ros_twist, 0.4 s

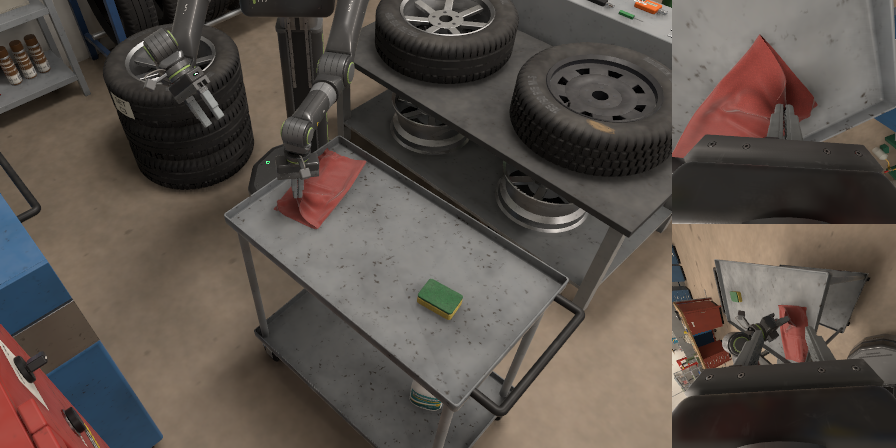R 623 -136 1070, 39 55 -74, -35 -66 -67, 60. L 665 70 848, 5 -7 -100, 24 -97 8, 2. Camera 1772 280 2001, -65 -6 -76, -6 100 -3

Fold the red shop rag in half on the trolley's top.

right_twist: {linear: {x: 0.000, y: 0.000, z: 0.000}, angular: {x: 0.00, y: 0.00, z: 0.00}}
right_gripper: {position: 0.060}
left_twist: {linear: {x: 0.002, y: 0.003, z: 0.000}, angular: {x: 0.00, y: 0.00, z: 0.00}}
left_gripper: {position: 0.005}
